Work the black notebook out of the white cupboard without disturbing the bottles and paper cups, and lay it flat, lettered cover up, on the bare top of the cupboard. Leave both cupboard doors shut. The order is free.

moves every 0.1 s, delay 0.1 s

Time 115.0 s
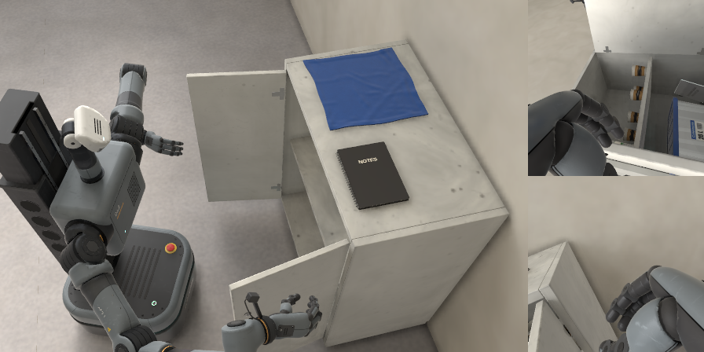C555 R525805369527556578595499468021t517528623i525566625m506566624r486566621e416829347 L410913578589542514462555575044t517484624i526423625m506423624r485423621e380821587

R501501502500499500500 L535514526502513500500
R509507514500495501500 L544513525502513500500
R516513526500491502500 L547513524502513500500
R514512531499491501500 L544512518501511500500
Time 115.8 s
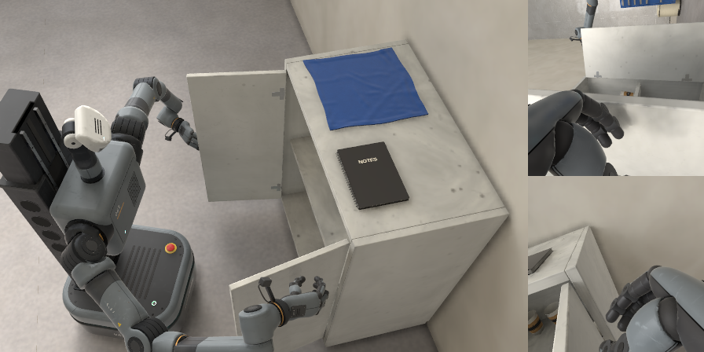C555 R529810386516557580598501480021t517528623i525566625m506566624r486566621e423830353 L438923589590541487488552585044t517484624i526423625m506423624r485423621e391835585

L501500495500500500500
hold
hold
hold
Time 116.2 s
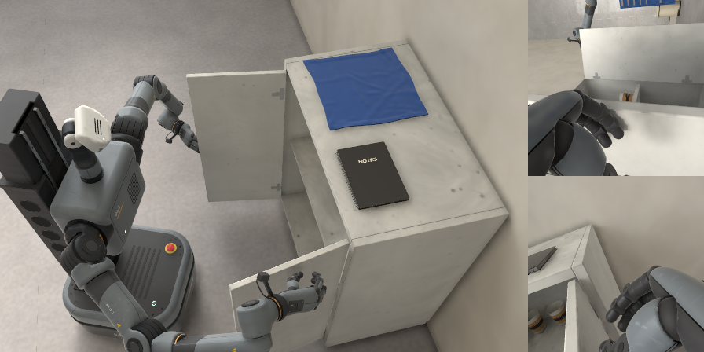C555 R528811388516557580598501480021t517528623i525566625m506566624r486566621e422831352 L439923587590542487488552585044t517484624i526423625m506423624r485423621e391833585

R495500508500500501500 L500499488
R492500516500501501500 L500500477
R490500521500502502500 L501500470499499501500
R490500523500503502500 L503499466
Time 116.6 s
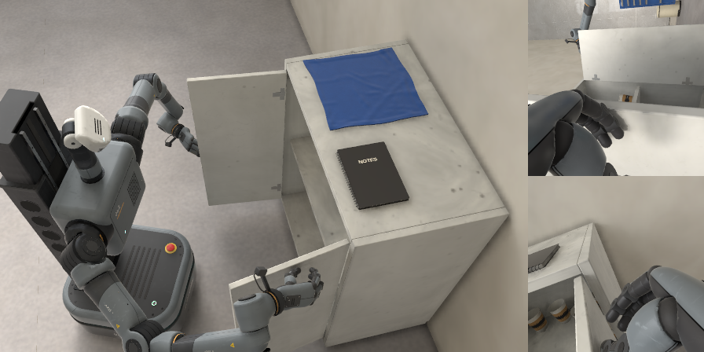C555 R526811392516557580598502479019t516530623i525566625m506566624r486566621e421832352 L439923580590542487488552585044t517484624i526424625m506423624r485423621e391832586

R491500525501504502500t501497501 L505499460498499502500
R492500525501504503500e500503501 L508500456498498502500
R494500525501504503500t500499500 L512500453498498502500
R497500526500504502500 L515499453498499502500
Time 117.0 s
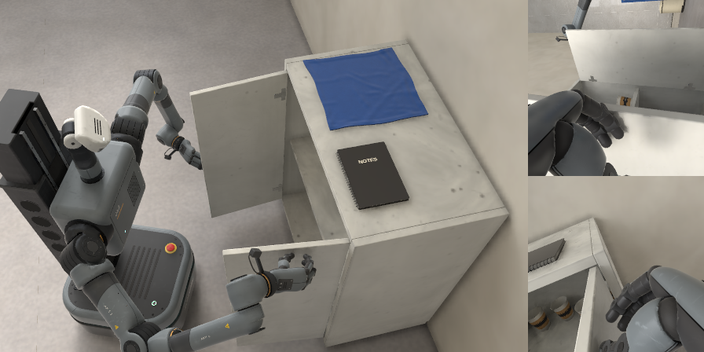C555 R522811403519557580596506473021t517528624i525566625m506566624r486566621e419834351 L442923562589544489484554583044t517484624i526424625m506423624r485423621e392827587

R499499526500504502500 L519499454498499502500
R500499526501504503500 L522499455498499502500
R502500526501504503500 L525500456498499502500
R504500526501504503500 L528500459498498502500
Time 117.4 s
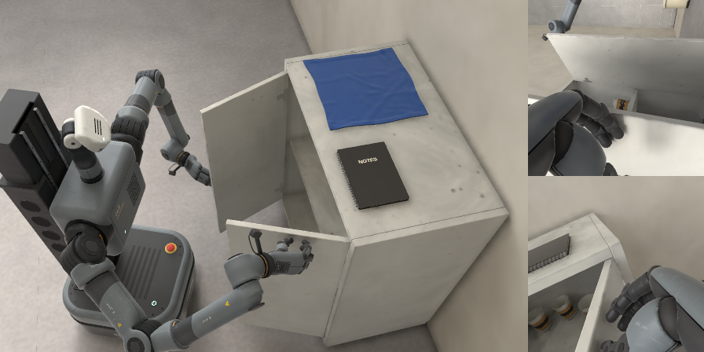C555 R522810414522557579594510467020t516529623i525566625m506566624r486566621e421832352 L451923542588546490481555581044t517484624i526423625m506423624r485423621e394828586

R506500526501504503500 L531499461498498503500
R508500526501505503500 L533499463498499503500
R510500524500505503500 L536499466498499502500
R511500523500504502500e516494516 L538500468498498502500
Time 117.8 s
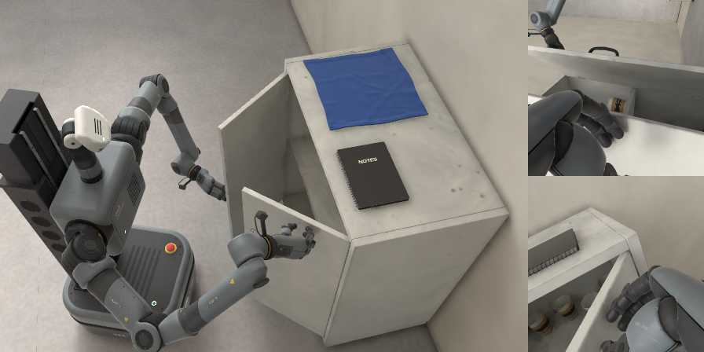C555 R526810426525558578591515460021t516528623i525566625m506566624r486566621e428828357 L466922524587549491476557579044t517484624i526423625m506423624r485423621e399835584

R513500521501504502500e515496517 L541500471498498502500
R515499521502505503500 L543499473498498502500
R516499519501505503500 L544499477498498502500
R515500517501504502500 L545499481498498503500
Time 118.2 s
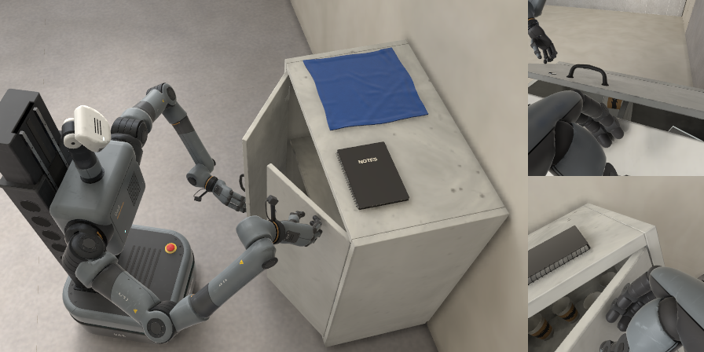C555 R531810434527557577588519456021t516528623i525565625m506566624r486566621e433826363 L482922513586551492472559576044t517484624i526423625m506423624r485423621e403841581

R514500513501504502500 L545499484498498503500
R513500509 L543499487498498502500
R511499508500502501500 L539499491499499502500
R510500507500503501500 L534500494499499502500
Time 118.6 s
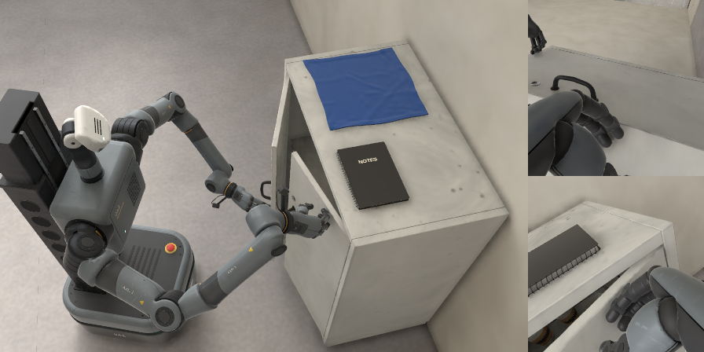C555 R537810440529557577585521452021t516528623i525565625m506566624r486566621e438823369 L501922507584554493468560573044t517484624i526423625m506423624r485423621e411848576

R509499506 L529500497499498501500
R507500504501502501500 L525500498499499501500
R504500502 L522499499499499501500
R501500501 L518499500
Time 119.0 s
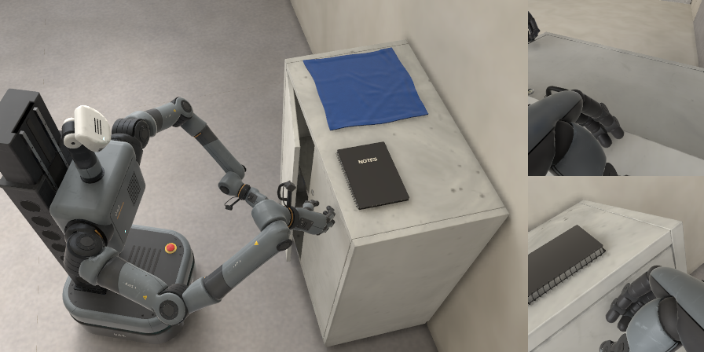C555 R541810442530557576583523449021t516528623i525565625m506566624r486566621e440821373 L514922505583555493466560572044t517484624i526423625m506423624r485423621e418851571

L515499501500499501500
L514500501
L512500500499499501500
L510500501
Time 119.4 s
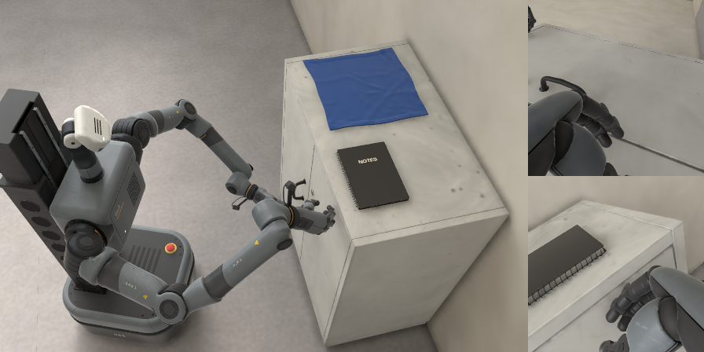C555 R541810442531557576583523449021t516528623i525565625m506566624r486566621e441821373 L521922505582556494464561571044t517484624i526423625m506423624r485423621e423851568

L506499500
hold
L500500500
hold
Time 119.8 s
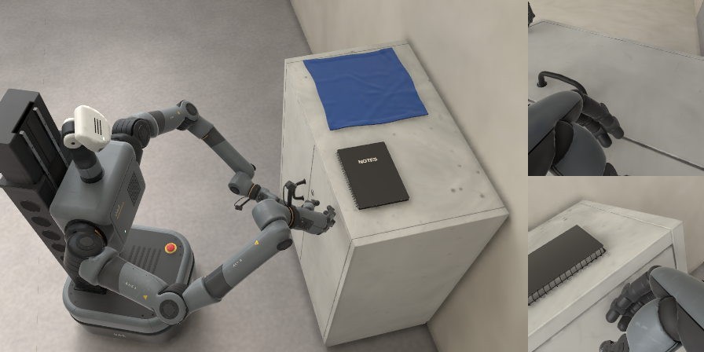C555 R541810442531557576583523449021t516528623i525565625m506566624r486566621e441821373 L523922505582557494463561570044t517484624i526423625m506423624r485423621e424851568

hold
R485498495t500498500i500502500m500502500r500501500 L484498497t500501500i500498500m500499500r500499500
R469497489t500492500i501507500m500507500r499507500 L468496495t500507500i501493500m500493500r499493500
R462495487t500487500i501512500m500512500r499510500e484511476 L461495494t500512500i501488500m500488500r499488500
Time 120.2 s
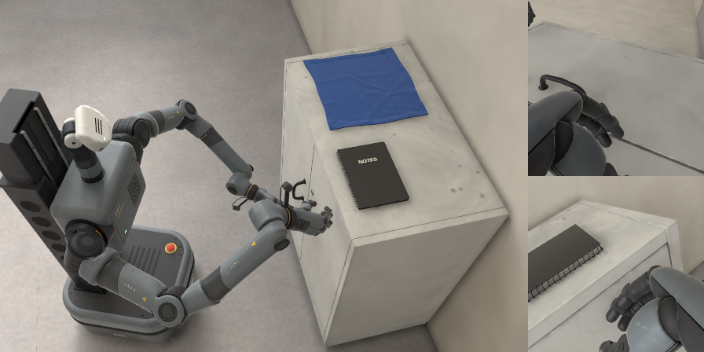C555 R537810441531557576583523449023t516527623i525567625m506567624r486567621e440821371 L518922505582557494463561571045t517484624i526422625m506422624r485422621e422851569

R463495488t500484500i502516500m500515500r499516500 L462495493t500516500i501484500m500484500r499484500
R464497488t500482500i502517500m500517500r499516500 L463497494t500518500i502483500m500483500r498483500
R465497488499499500500t500482500i502518500m500518500r498519500 L465497494t500518498i501486499m500483500r499484500
R478498493t501485501i501514500m500518500r499516499 L478497496i501491499m500487500r499490500
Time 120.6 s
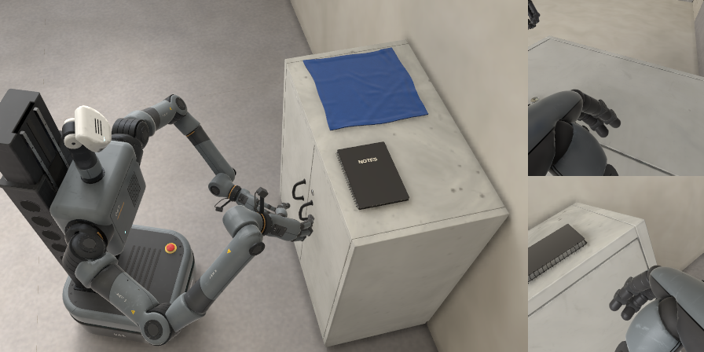C555 R521808435531557576583523449061t516508624i527586625m506585624r484585621e432825361 L502920502582557494463560571085t517504624i528402625m506403625r483403622e412850574

R493499498t501483499i501514500m500518500r499515500 Li501494498r499493499
Rt500487498i501509499m500513500r499513500 Li500496499
Rt500492498i501507499 L500501500
Ri500503499 Lr500499500
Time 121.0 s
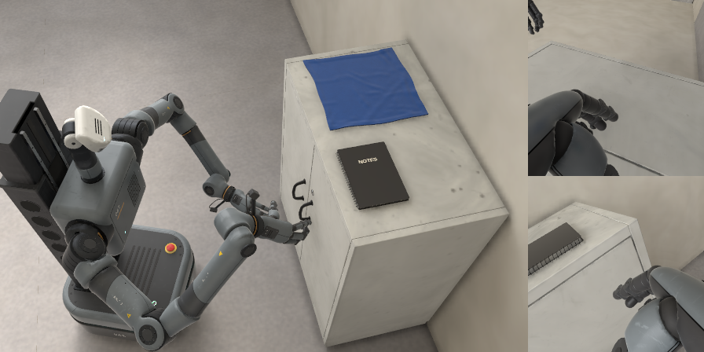C555 R517808434531558576583522449096t517489622i529602625m506606625r482605621e429826358 L498920501582557494463561571096t517512622i529394623m506393625r482394621e409850576

hold
hold
hold
Ri500501500
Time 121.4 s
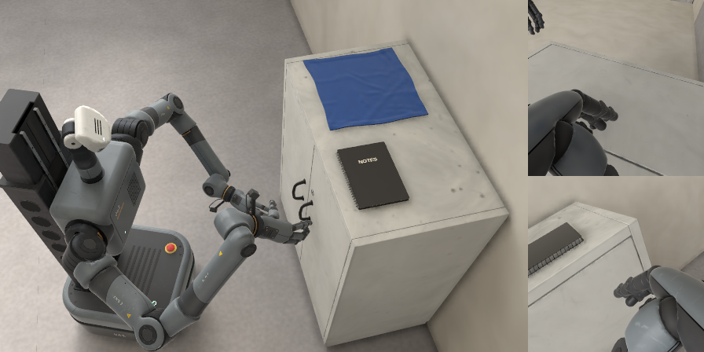C555 R517808434531558576583522449096t517487622i529605624m506607625r482607621e429826358 L498920501582557494464561571096t517513622i529394623m506393625r482393621e409850576

hold
hold
hold
hold
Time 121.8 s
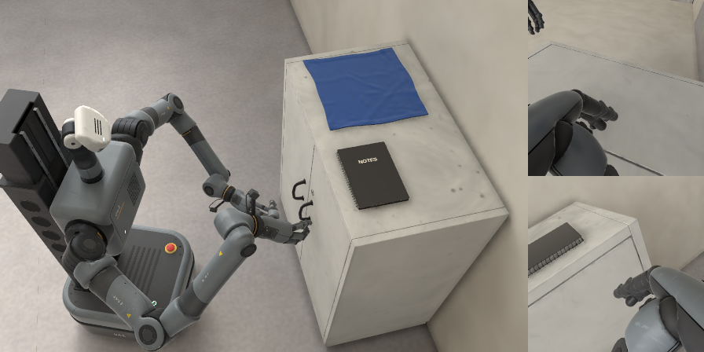C555 R517808434531558576583522449096t517487622i529605624m506607625r482607621e429826358 L498920501582557494464561571096t517513622i529394623m506393625r482393621e409850576

hold
hold
hold
hold
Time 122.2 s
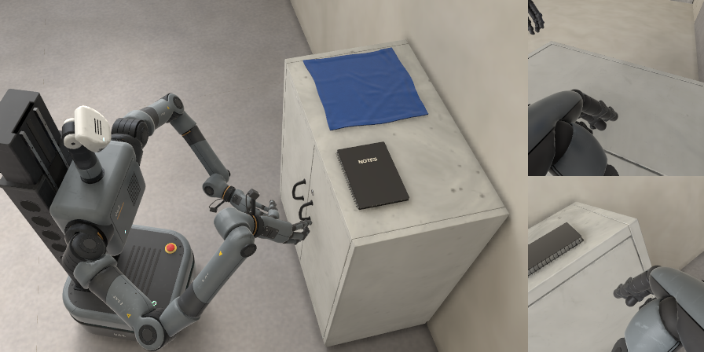C555 R517808434531558576583522449096t517487622i529605624m506607625r482607621e429826358 L498920501582557494464561571096t517513622i529394623m506393625r482393621e409850576

hold
hold
hold
hold
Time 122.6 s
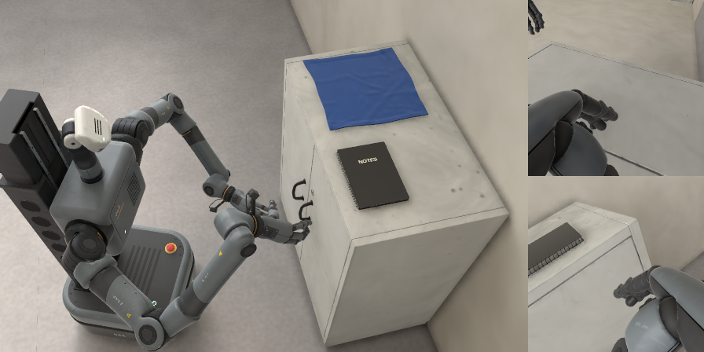C555 R517808434531558576583522449096t517487622i529605624m506607625r482607621e429826358 L498920501582557494464561571096t517513622i529394623m506393625r482393621e409850576

done
